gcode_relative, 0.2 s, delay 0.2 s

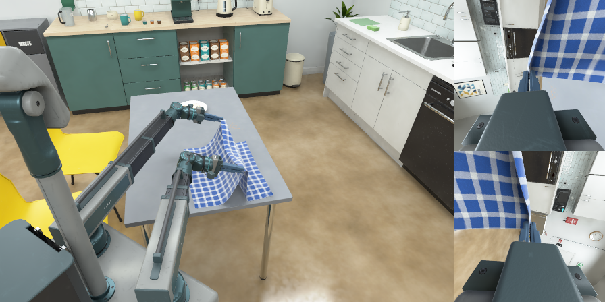R 636 -82 904, 66 -68 -33, 25 -21 95, 2. L 931 219 904, 66 -68 -32, -30 16 -94, 2. Camera -264 -586 1763, 68 43 -59, 54 -84 0

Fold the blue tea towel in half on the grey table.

T1 G91 G1 X19.3 Y-18.1 Z29.9 A-5.1 B-5.2 C0.2 S2.2
T2 G91 G1 X19.4 Y-18.8 Z30.3 A-7.9 B-2.3 C0.5 S0.0
